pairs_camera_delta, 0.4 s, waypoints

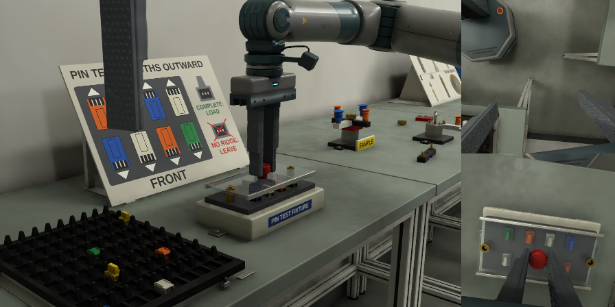R 58 24 973, 0 97 25, -67 18 -72, 27. L -101 -13 291, 0 97 24, -46 22 -86, 128. Base. Camera 344, 0 -97 -24

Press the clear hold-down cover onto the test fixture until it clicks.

R: position x=+0 y=-1 z=+0 grip=+19 | L: position x=+0 y=+0 z=+0 | base forward=+0 left=+0 turn_left=+0.0
